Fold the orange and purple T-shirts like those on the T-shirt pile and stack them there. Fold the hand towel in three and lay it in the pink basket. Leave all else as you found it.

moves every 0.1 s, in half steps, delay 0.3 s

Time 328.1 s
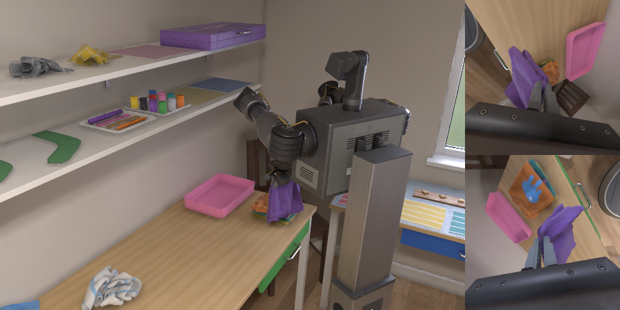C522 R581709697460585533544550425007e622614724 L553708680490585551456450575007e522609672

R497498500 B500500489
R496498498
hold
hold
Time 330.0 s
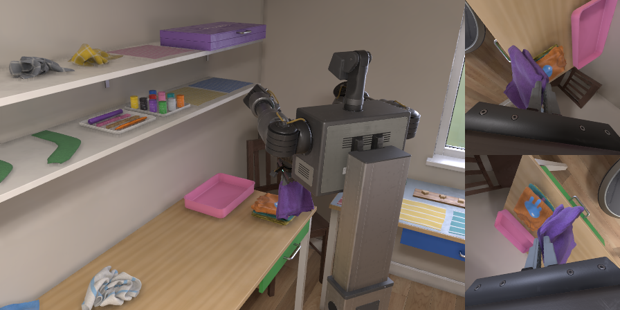C522 R590709699463585537537550422007e632614723 L561708685495585552463450578007e528609678

R460498565510484510500 L469500549509484509500
R456498573510482510500e610546517 L467502553510482510500
R455498574511482512500e594538512 L468504552510482510500
R452500574511482512500 L465504552510482510500
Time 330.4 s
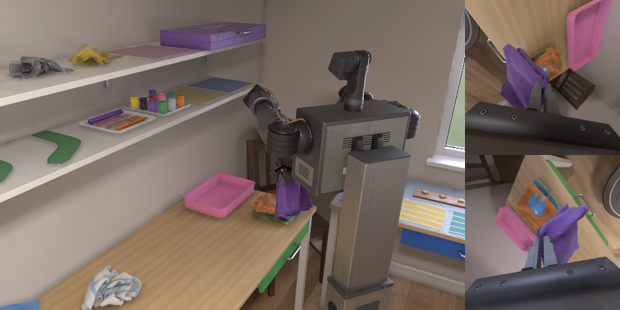C522 R585709706459583537541554426007e647621727 L557708691489583555460446574007e528609678

R451502572511482512500 L465502552510482510500
R452502571511482512500 L467502553511482509500
R455500571511482512500e530522498 L467502553511482509500e517510503
R453498568511480512500e513516498 L467500553510484510500e517508503
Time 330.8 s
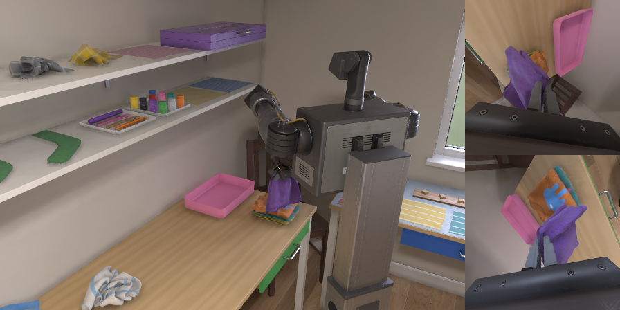C522 R576709721449577537545561435007e661628728 L550709702476578558455438564007e529611679

R450498565511480512500e500518497 L467498553511484512500
R451500562511482512500e493518497 L467498553510482510500
R452498566511482512500e486514498 L467498553511482509500
R453498568511482512500e479512498 L466498556511482509500
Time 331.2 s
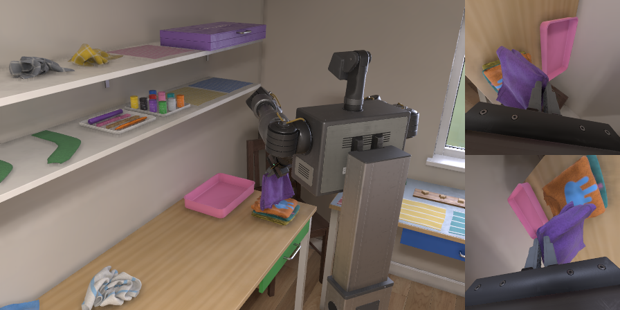C522 R566710735439571535549569446007e664631727 L544709713464572559452431554007e532613679

R454496570511482512500 L469500556510482510500
R454496570511482512500 L470500558510482510500
R453498568511482512500 L473500556513484511500e518538502
R450500565511482509500 L472500554513484511500e514546500
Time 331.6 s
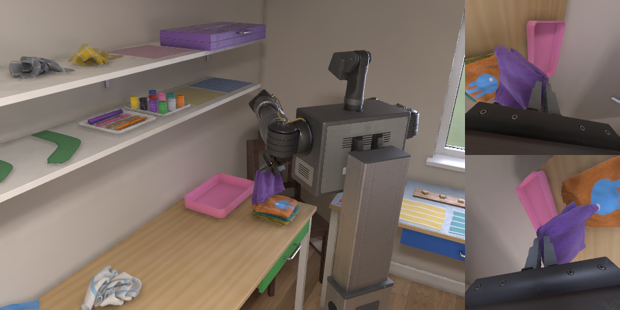C522 R556710749430564531549575457007e660634727 L537709725451565559450424543007e535617680

R451502562511482509500 L470498551511484509500e510548497
R457502553509486509500 L472496544509486509500e508544497
R467504540507490507500 L480496534507488507500e505538497
R482500523505494504500 L491498519e503524498
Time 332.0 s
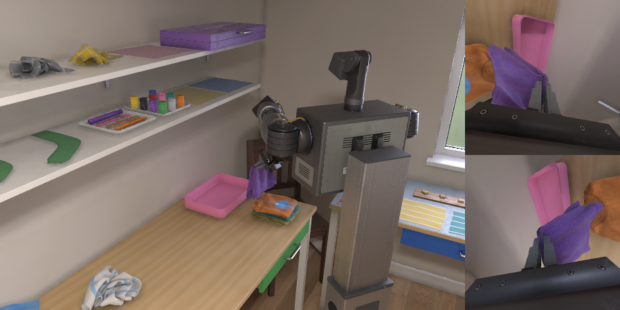C522 R547710763422557526549581469007e651639725 L531709736440557556452418531007e539625680

R496498508
R502498499501500502500
R502498499
hold
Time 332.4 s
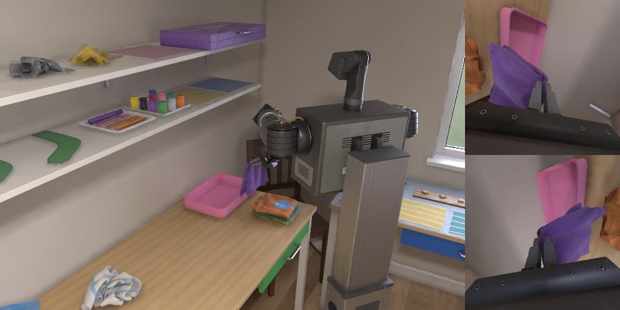C522 R541710770418553523548584475007e644642723 L527709742434552554453415525007e539630679

hold
hold
hold
hold
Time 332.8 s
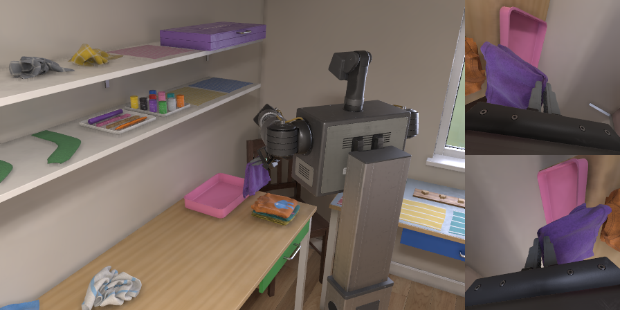C522 R541710770418552523547585475007e645642723 L527709742434552554453415524007e539630679

hold
hold
hold
hold
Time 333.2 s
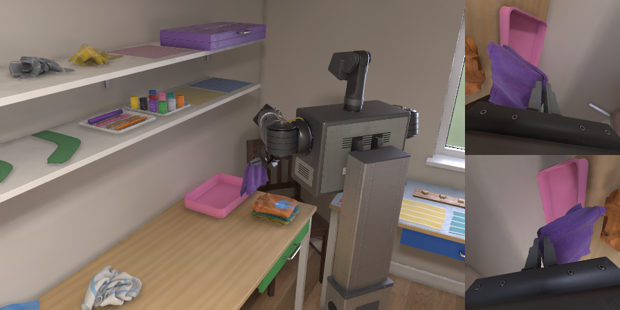C522 R541710770418552523547585475007e645642723 L527709742434552554453415524007e539630679

hold
hold
hold
hold
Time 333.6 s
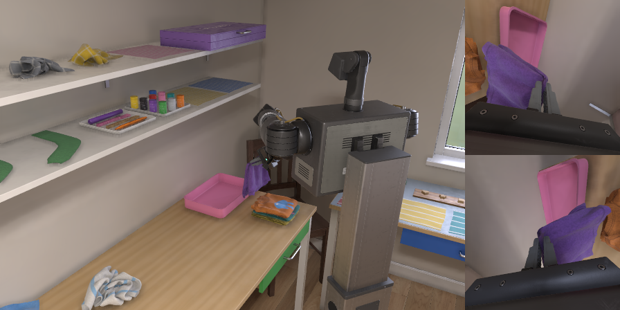C522 R541710770418552523547585475007e645642723 L527709742434552554453415525007e539630679

hold
hold
hold
hold
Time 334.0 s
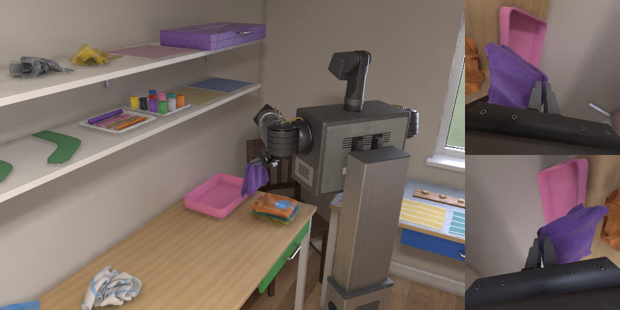C522 R541710770418552523547585475007e645642723 L527709742434552554453415524007e539630679

hold
hold
hold
hold
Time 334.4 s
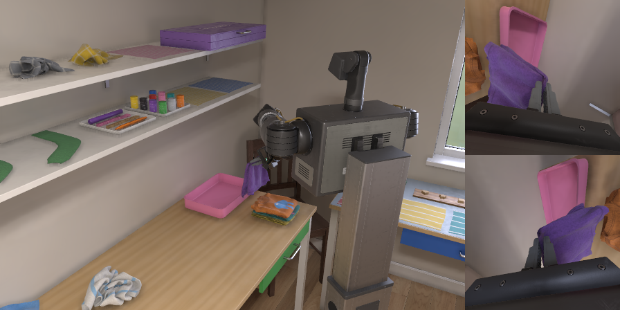C522 R541710770418552523547585475007e645642723 L527709742434552554453415524007e539630679

hold
hold
R498508501501500502500 L497508502
R497518502 L493520505502500503500e499528496
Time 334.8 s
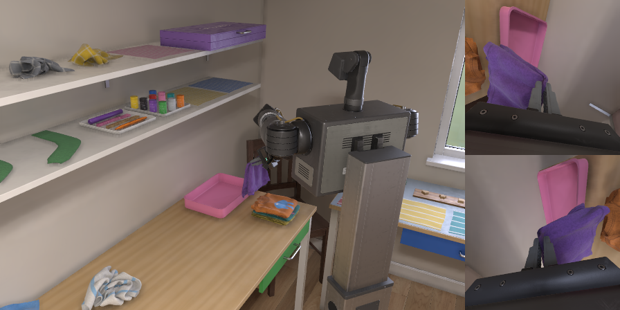C522 R541710770418552523547585475007e645642723 L527709742434552554453415525007e539630679

R491530501502500503500 L491532504e497544492
R490536503503500505500 L491540504503500505500e496548491
R493544500503500505500 L492544503503500505500e499552488
R498544501503500505500 L497546500e501554487
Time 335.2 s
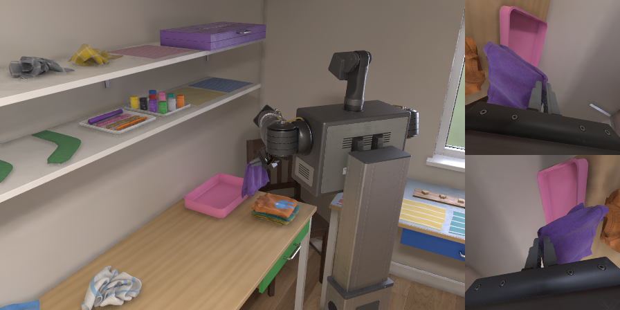C522 R541713770418552523547585476007e643646722 L527712743434551555454415524007e539635678

R503542498 L504542495502500503500e502550486
R511540495 L509540491e505546487
R519532492501500502500 L517536490e508540487
R527528486 L525530487500500500500e506536488
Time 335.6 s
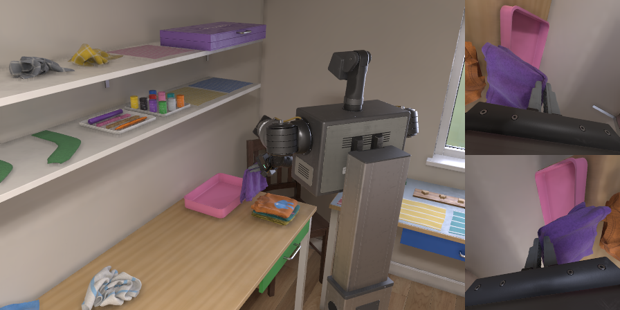C522 R540722771416549524544587477007e639654717 L526721743432549555456413523007e539645676

R532520482500500500500 L532522482e506532488
R537516479499500498500 L535516480499500498500e505526489
R539512479498500497500 L537514479499500496500e503522490
R540512481498500494500 L538514478498500494500e501522492
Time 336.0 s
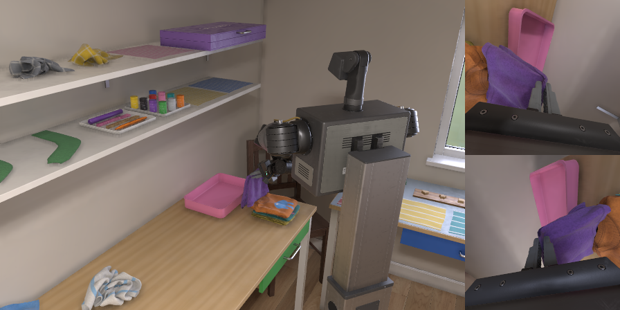C522 R544728769416548524543587477007e643658717 L529728741432548555456413523007e541653673

R540514481497500492500 L541516478497500492500e503522490
R538514481496500491500 L541516478497500492500e505524489
R537516479496498491500 L540518481496500491500e502524489
R535520477496498491500 L539522479495500489500e499524488
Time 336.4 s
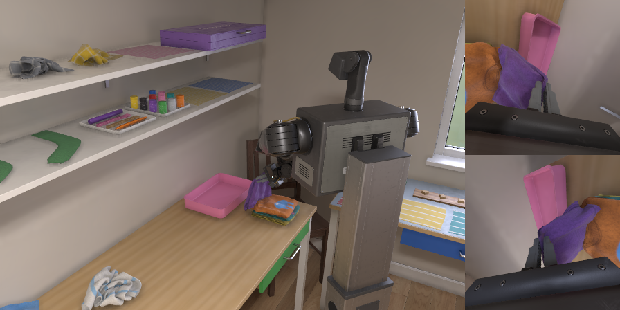C522 R552731764418551524546585476007e651656720 L537731737434551554454415524007e541657671

R538522481495500489500 L537522479495500489500e498524487
R537524483494500487500 L538524478494500487500e495526486
R537526483492500486500 L537526479492500486500e494526485
R537528483492500486500 L535526480492500486500e492524486
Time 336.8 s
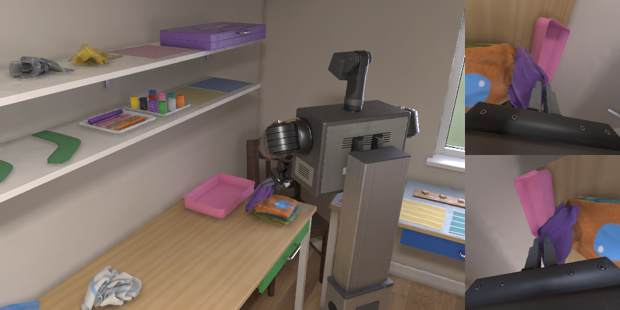C522 R559735760421558522552581473007e657654721 L545735733437558552448419527007e542662669

R534530483491500484500 L533530481494500485500e492524486
R533532481490500483500 L534530483493500483500e495518489
R532530482490498483500 L534532483492500481500
R532530482492498481500 L533534484490500483500
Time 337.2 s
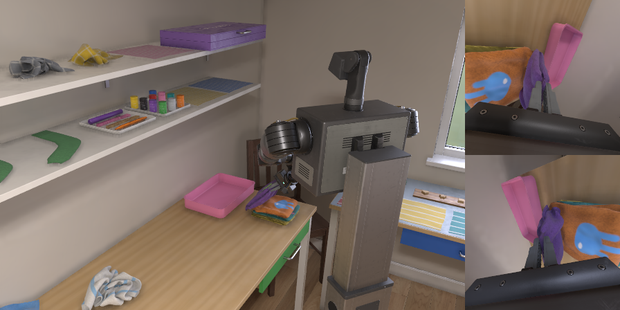C522 R567740757427566519559574469007e660652722 L553740729443566549440426531006e541667666

R532534482491500480500 L533538484491500480500
R533536481488500476500 L532536487488502476500
R533536484487500475500 L530536486487502475500
R530534484487500475500 L528536485487500475500
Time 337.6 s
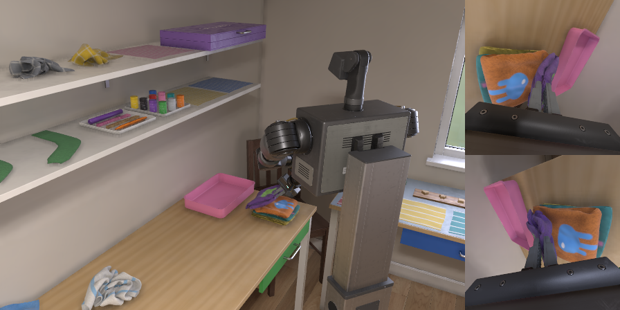C522 R574747753436576514568564465007e659651722 L560747725452575544432436535006e541670664

R527536483487500475500e472506495 L526536484487500475500
R524536483487500475500e465510493 L524532485489500474500
R522530487489500478500 L521528488489500478500
R517520490493500483500 L519520492493500483500
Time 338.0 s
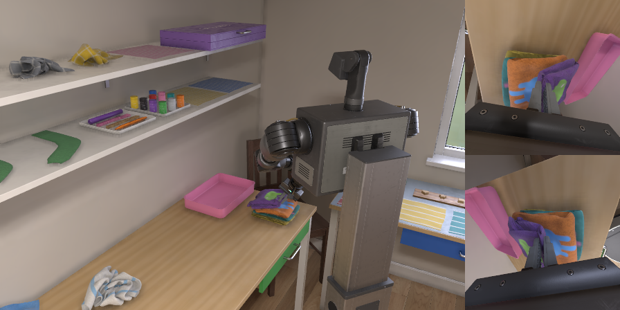C522 R580754750449586507577549460007e654651722 L566755722466586538422451540006e539672663

R513512494496500491500 L511512495496500491500
R505504497497500495500
L502500499
hold
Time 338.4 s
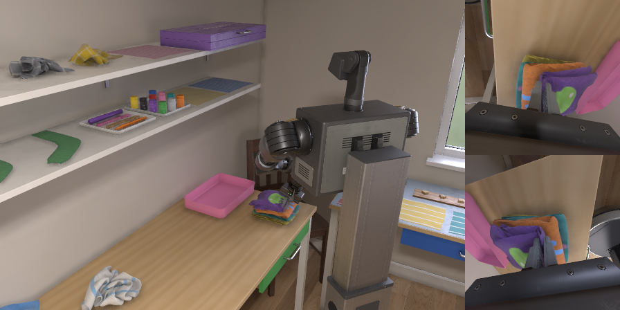C522 R584760747461592501583535457007e649652721 L570760720478592532417465543006e537673662

hold
hold
hold
hold
hold
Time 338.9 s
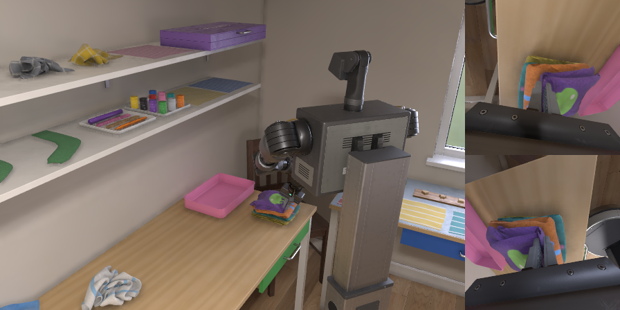C522 R585760747462593500583534456007e649652721 L570760720478592532417466543006e537673662

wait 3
R505506497498500494500 L503504498495500493500
R508510497495500489500 L507510495495500489500
R508512497492500486500 L507512495492500486500
R506510498492500486531 L505510494492500486532
R508506497492500486500 L507504495494500487500
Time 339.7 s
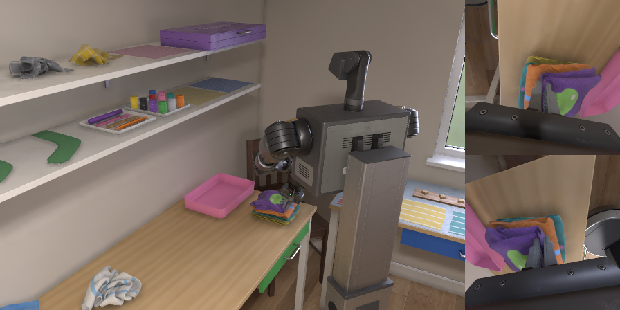C522 R586761747465594499584530456007e647652720 L571761720481594530416469544006e537673662

R507500495494500487528 L508500494494500487530
R507496495495500489500 L511498495494500487500
R511496495496500491500 L511498495495500489500
R514496492497498492500 L514496492497500492500
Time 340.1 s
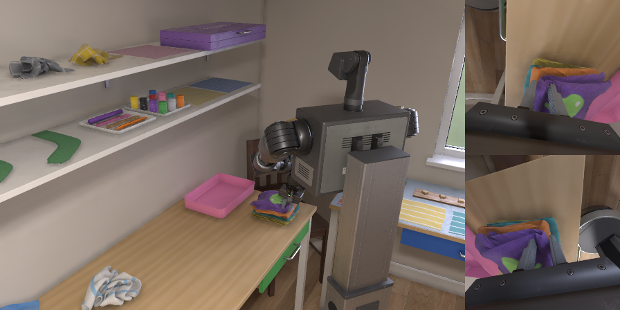C522 R587762746474596494587520454040e640653718 L572762719490596525413479545039e535674661

R517494490498498494500 L517494490
R524492488498500497500 L524492488499500498500
R528492485 L531490485
R533490484 L533490484
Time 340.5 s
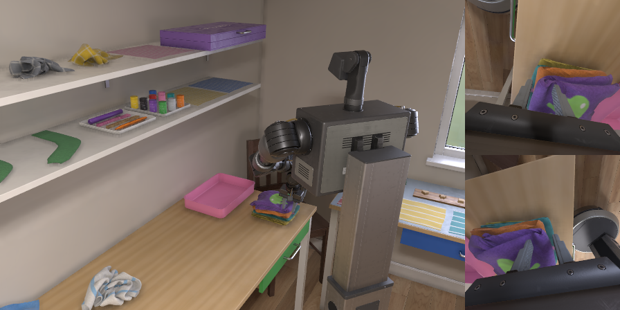C522 R589762745480598491588514455040e639651719 L575762717495597523412485546040e534674661

R528486485 L528488485e511498502
R521474488 L521476488e505492507
R509460491 L510460493
R494440502 L494440502
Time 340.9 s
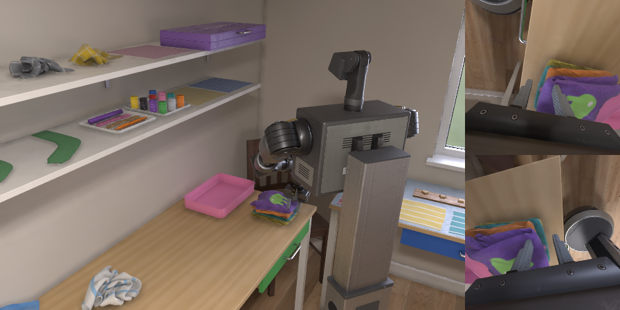C522 R595759742480598491588514454040e647648722 L581760714496597522412486546040e536674661

R479428508 L483426510
R467420519 L467420519
R454420525 L454420525e462442529
R446430531 L440430530e450426533
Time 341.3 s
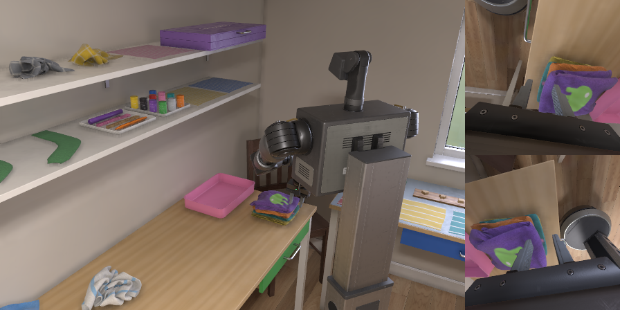C522 R595749742480598491588514454040e650640725 L581748714496597523412486546040e534671663

R440442530 L439442531e452426529
R461468518 L457468519e469456515
R483486507 L483486507
hold
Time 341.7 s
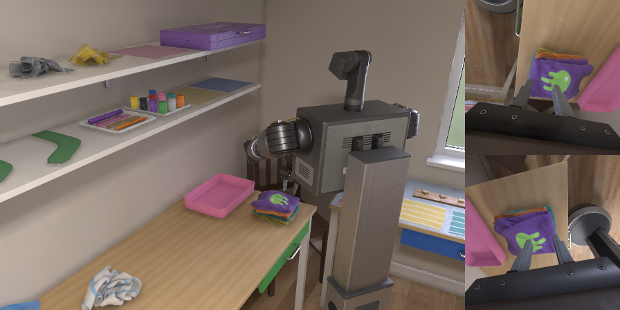C522 R585734748480598491588514454040e642631725 L570734720496597523412486546040e525658669

hold
hold
hold
R497500500
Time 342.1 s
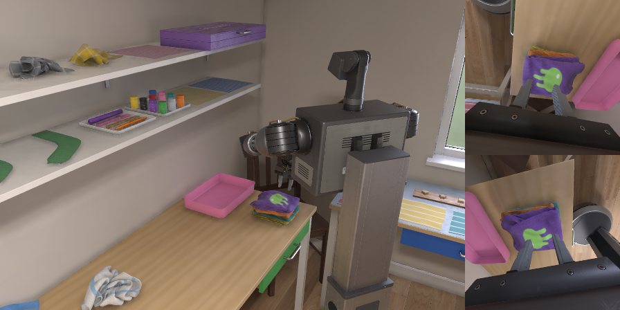C522 R583732749480598491588514454040e640630724 L568732721496597522412486546040e524656670

R497500500 L497500502
hold
hold
R500500500 L502500499
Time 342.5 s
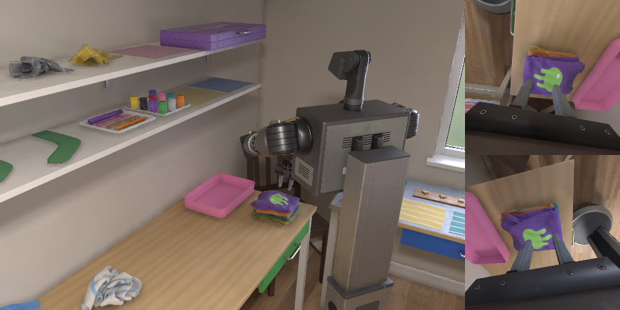C522 R582733749480598491588514454040e640630724 L568733721496597522412486546040e524656670

hold
hold
R503498500504498499500 L497496500500508503500e497486507
R507498500510494497500 L496492498499518506500e496470512
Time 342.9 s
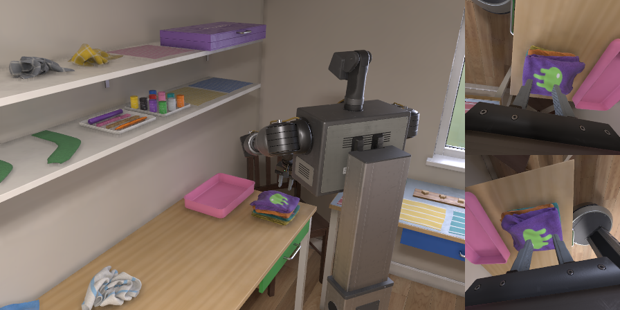C522 R582733749480597491588514454040e640630724 L568733721496597522412486546040e524656670

R514496502515492497500 L496488498499528508500e497458517
R517494503518490497500 L495488496496534512500e501448519
R517494503520488498500 L492488496498536514500e501444519
R517494503520488498503 L489486498498538514503e503444518
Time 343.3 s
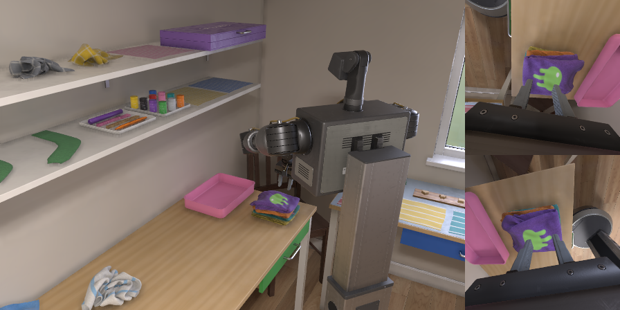C522 R584732749481598496590515458040e641629725 L567731721495597522418483555040e523651672

R517492503520488498500 L489488498496538512500e501458512
R515492504519488496500e522496504 L490486497496538512500e504470509
R515492504519488496496e525506504 L490486497498538514496
R518492504519488496495 L492486499498536514495
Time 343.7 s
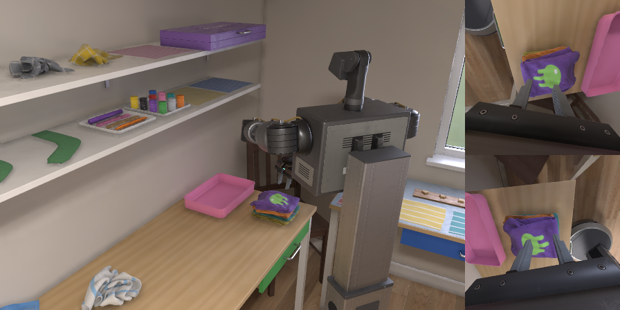C522 R587731750483598508593519468043e646625726 L565729721491597522438477575043e523641675

R517490503520488498500 L490486500498536514500
R518490504520488498500 L490486500498538514500
R517494503519488496500 L489486498499538513500
R517494503519488496500e517496503 L490486497499536513500
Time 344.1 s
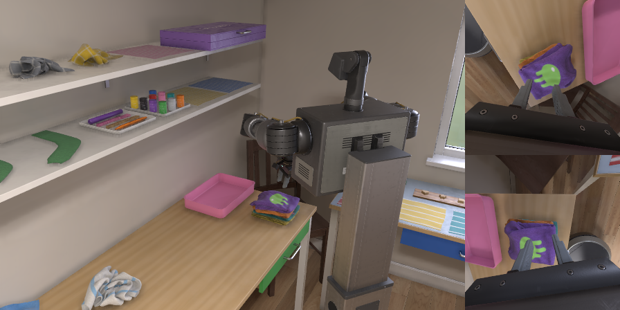C522 R591729751484597521596520479038e650625727 L563726720488596523462474589038e524636676

R517492503522488497500e518502502 L490486497496536512500
R517490503520488498503 L492486499496536512500
R517492503519488496500e521504502 L491484501498538514500
R520494503519490496500e526514501 L492488499498538514503
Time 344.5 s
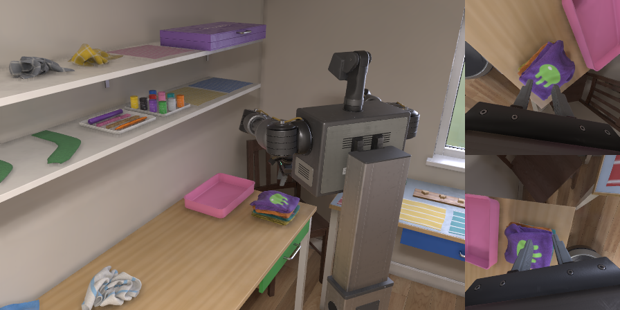C522 R594728751484593533597520490038e654624728 L561723720486596526489473596038e523632677

R517492503520490498495 L489486498498538514500
R516492501520488498500 L489488498498536514500
R514490502520488498500 L490486500499536513496
R514492500521488495500e514508500 L492486499498538514500
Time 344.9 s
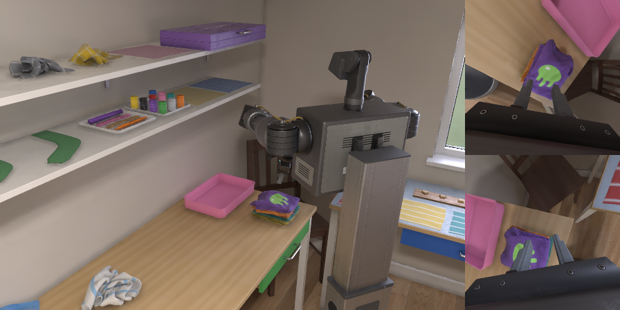C522 R598726752483588544598519501041e658625728 L560721720484595528518475595041e522628677

R514490500521488495500e520512501 L492486499498538514500
R513490501519488496500e526518499 L493486500498536514506
R514490502520488498500e533520498 L493486500496536512500
R514490502520488498503e529516496 L493486500496538512500
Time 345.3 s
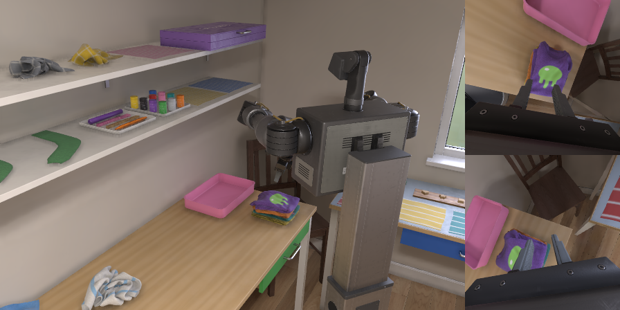C522 R601724752481581555598515512036e662626728 L558718720482593531545479587037e521624677

R516490501520488498500e534516496 L490486500499538513500
R514490502520488498500e538518495 L492486499499536513500e494472499
R515492504520488498496e544520493 L492486499498536514503
R515490504520488498495e544516493 L493486500498538514500
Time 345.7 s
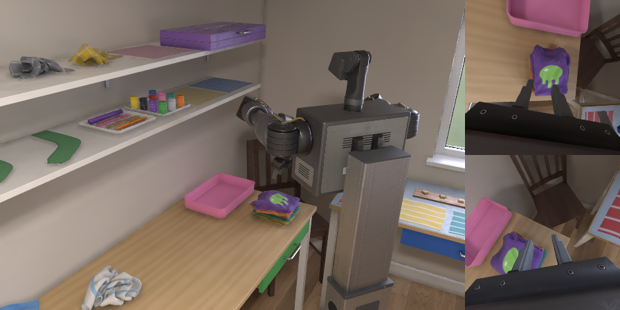C522 R603722753477573564597510522039e668630727 L556715720483592535568486572036e520619677

R514490502520488498500e533508494 L493488500496538512495
R513490501519488496506e520498498 L492488499496536512500
R510492500516490498500e507492500 L493490497498530511500
R509492499513492498500e497486502 L494490499500522507500
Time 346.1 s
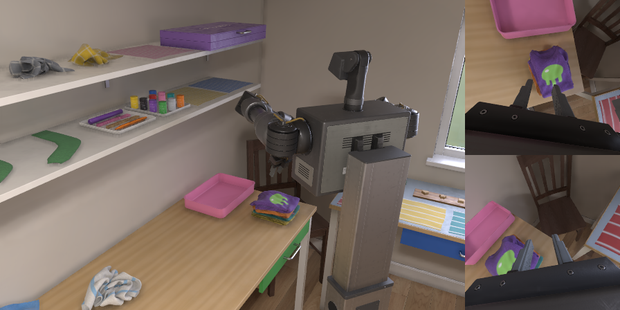C522 R607720753473564572595505531034e676633726 L554712720483591538585494552039e519614677

R507494500e492486503 L497494500500512503500
Re498494501
hold
hold
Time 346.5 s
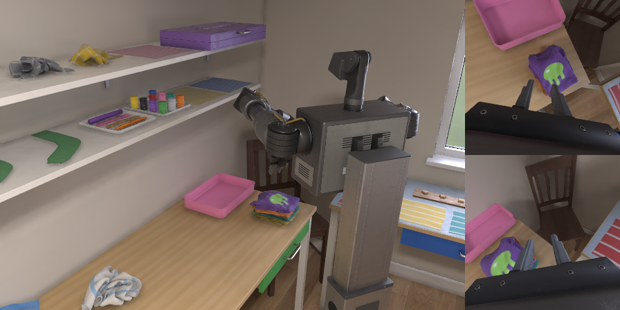C522 R609719753470558576593500537034e677631726 L553710720485591540593499537035e517611676

hold
hold
hold
hold
L502500499
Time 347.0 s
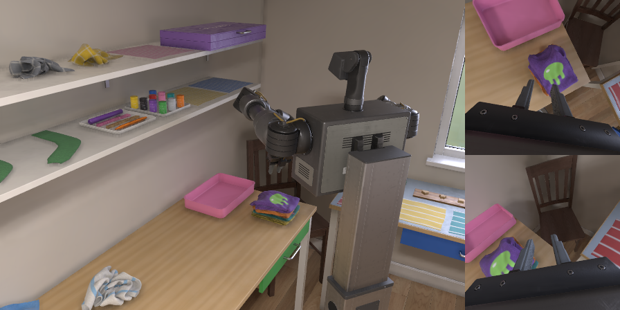C522 R609719753470558576593500537034e677631726 L553711720485591539593499537035e517611676

R500498500
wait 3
B500500502
B500500507
B500500516
R499500498 B500500525
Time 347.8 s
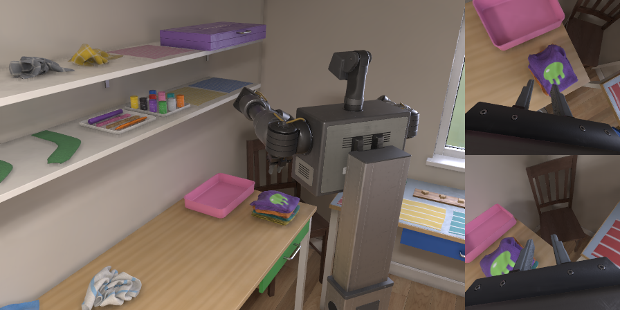C522 R609719753470558576593500537034e677631726 L554711719485591539593499537035e517612676

R496500498 L496500498 B500500533
B500500540
B500500547
L499498498 B500500554
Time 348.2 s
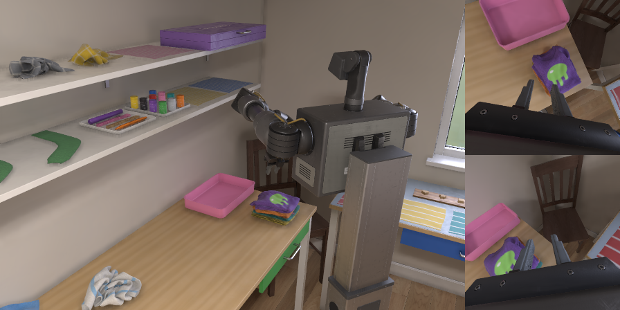C522 R600719753466558574591500542034e668631731 L547711716483591538591500542035e512612670

R499500498 B500500561
B500500567
R496498498 L498500497 B500500571
B500500576
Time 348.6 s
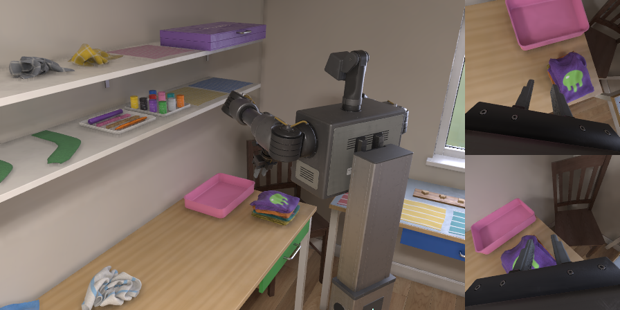C522 R577719750456558569584500554034e645631738 L530710706477591536584500555035e501611654

B500500579
L499500498 B500500581
B500500583
B500500585
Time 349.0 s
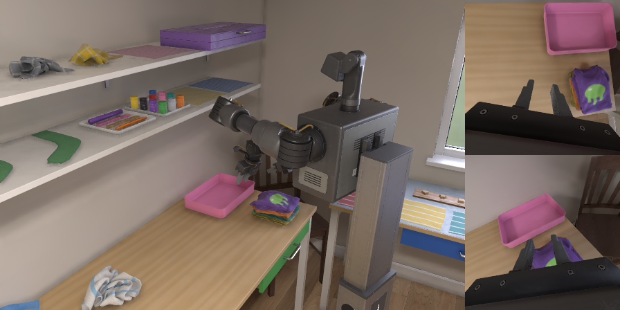C522 R543719739442558557570500571034e613631742 L507710686470591530570499571035e490611628

B500500585
B500500585
B500500584
B500500581
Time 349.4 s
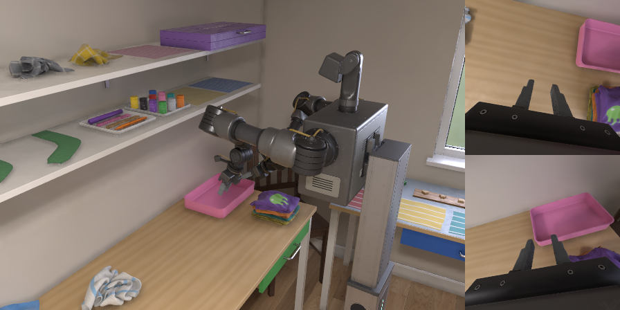C522 R510719719430558541551500586034e576631739 L487711658464591522550499586035e485611598

B500500577
B500500574
B500500568
B500500563
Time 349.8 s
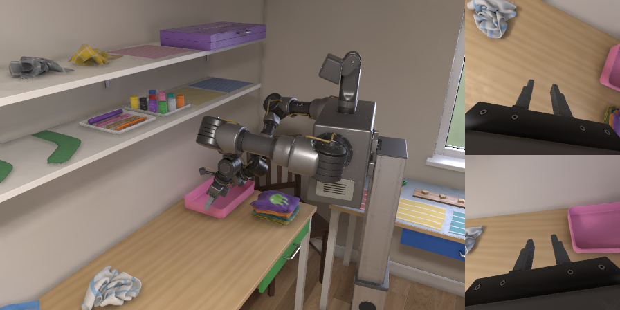C522 R479719687421558521526500597034e542631726 L474711622459591511525499597035e488611568

L501498502 B500500557
R501500502 L501498502498500501500 B500500552
B500500543
L501500502 B500500536
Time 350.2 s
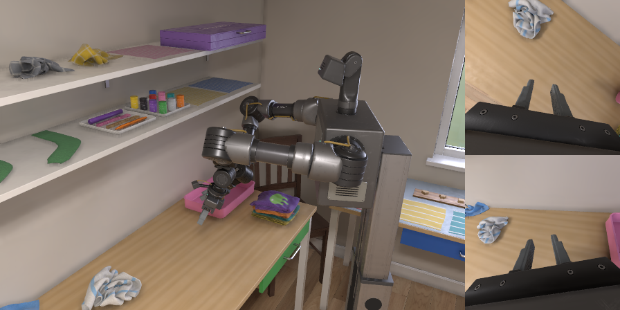C522 R465719664419558507509500600034e518631711 L471711599458591504509499600035e495611545

B500500528
R502500503 B500500520
L500500503 B500500511
R501498504 L501500504
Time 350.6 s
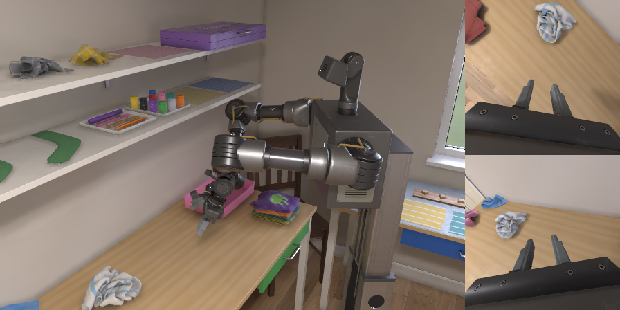C522 R458719645418558497496500600034e505631700 L472710582458591498496500600035e501611533

R500498503
hold
hold
hold
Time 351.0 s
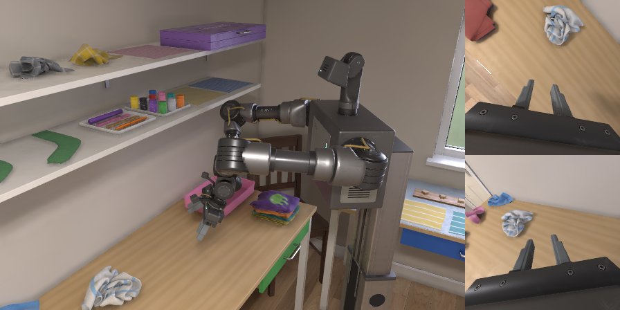C522 R456719641418558495494500600034e503631698 L472711578458591497493500600035e502612531

hold
R500504500 L500504500
R500516500e500516500 L500516500e500516500
R501532502e501532502 L500530500e500532500
